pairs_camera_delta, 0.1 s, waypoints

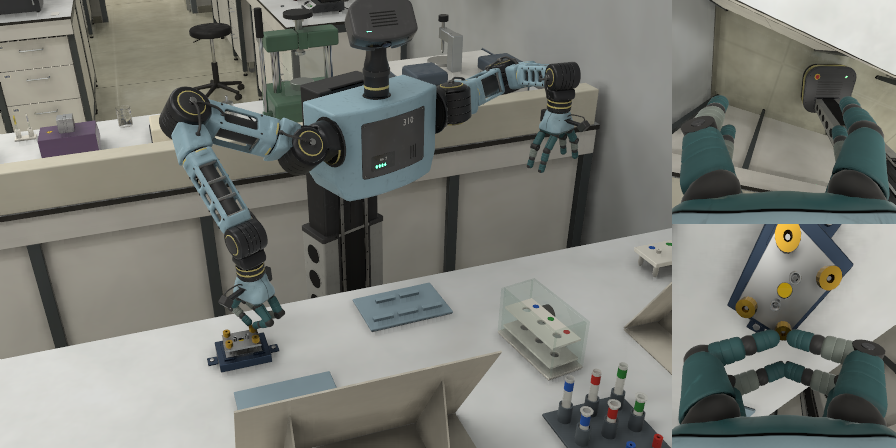R -168 220 1570, 6 86 51, -80 -26 55, 5, tips 19 -11 108, 19 10 109, -19 5 108, -19 -4 108. L 565 -170 1883, 4 88 48, -81 31 -50, 112, tips 19 66 131, 19 -66 131, -19 -66 131, -19 66 131. Base. Camera 988, -4 -88 -48

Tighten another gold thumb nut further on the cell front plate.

R: position x=+3 y=+1 z=-2 rotation rx=+0.5 ry=+11.4 rz=+6.3 grip=-5 thumb thumb_x=+0 thumb_y=+9 thumb_z=-7 index index_x=+0 index_y=-16 index_z=-13 middle middle_x=+0 middle_y=-14 middle_z=-12 ring ring_x=+0 ring_y=+14 ring_z=-13 | L: position x=+0 y=+0 z=-1 | base forward=+0 left=+0 turn_left=+0.0
